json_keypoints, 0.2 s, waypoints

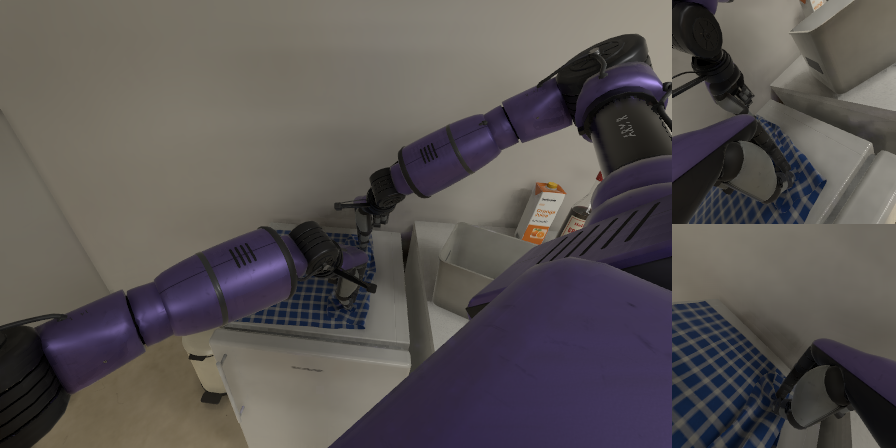R 743 -677 51, 1 0 -100, 83 -56 1, 0, tips 27 68 217, 29 93 218, 11 79 110, -17 75 98, -38 73 89. L 561 -459 41, -1 0 -100, -46 89 1, 0, tips 27 -76 214, 28 -101 219, 12 -79 109, -18 -75 98, -39 -73 89. Head -38 34. Camera 112 -55 731, 65 -51 -57, -61 -79 1
{"right": {"points": [742.2, -677.2, 171.1, 734.9, -671.7, 51.0, 751.5, -682.8, 51.2], "thumb": [27.1, 68.0, 216.7], "index": [29.0, 92.5, 217.6], "middle": [11.4, 78.6, 110.0], "ring": [-17.5, 75.2, 98.2], "little": [-38.5, 72.8, 89.3]}, "left": {"points": [562.2, -459.3, 160.9, 556.2, -449.9, 41.0, 565.3, -467.7, 40.8], "thumb": [27.5, -75.9, 214.2], "index": [28.1, -101.0, 219.1], "middle": [11.7, -78.6, 109.2], "ring": [-17.7, -75.2, 97.9], "little": [-39.0, -73.4, 89.1]}, "head": [-0.661, 0.593]}

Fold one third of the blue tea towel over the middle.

{"right": {"points": [742.1, -677.6, 178.7, 734.7, -671.9, 58.6, 751.2, -683.2, 58.7], "thumb": [29.3, 96.4, 205.9], "index": [33.5, 68.8, 207.0], "middle": [11.3, 78.9, 110.2], "ring": [-17.7, 75.7, 97.8], "little": [-37.7, 72.5, 90.0]}, "left": {"points": [564.2, -460.9, 170.9, 556.1, -454.0, 51.0, 565.4, -471.7, 51.0], "thumb": [29.7, -95.2, 206.3], "index": [33.1, -71.5, 207.1], "middle": [11.6, -78.6, 109.0], "ring": [-18.4, -75.2, 98.0], "little": [-37.7, -73.5, 88.8]}, "head": [-0.661, 0.590]}
